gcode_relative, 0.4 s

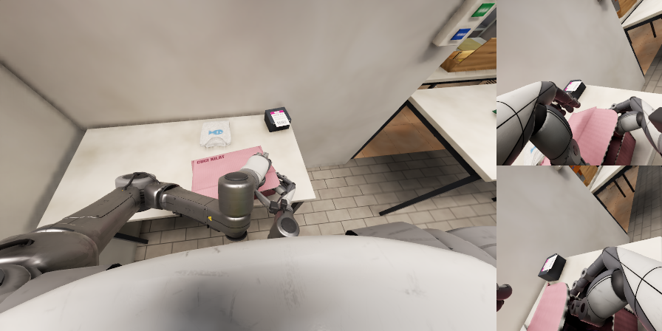R 422 -154 115, 89 40 -21, 34 -91 -25, 2, tips 16 37 134, 25 54 135, 7 57 134, -11 55 130. L 371 -87 211, 16 -9 -98, -85 49 -18, 104, tips 8 12 132, 25 -111 135, 7 -112 136, -11 -113 132. Base. Camera 120 -9 724, 51 -7 -86, -13 -99 0

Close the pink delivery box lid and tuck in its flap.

T1 G91 G1 X0.0 Y0.0 Z0.0 A0.0 B0.0 C0.0 S17.9
T1 M100 (thumb) -1.2 -7.5 0.4
T1 M100 (index) 0.3 14.2 1.0
T1 M100 (middle) 0.2 12.1 0.4
T1 M100 (ring) 0.0 10.5 0.5
T2 G91 G1 X0.0 Y0.0 Z0.0 A0.0 B0.0 C0.0 S103.2
T2 M100 (thumb) 0.4 -1.3 0.5
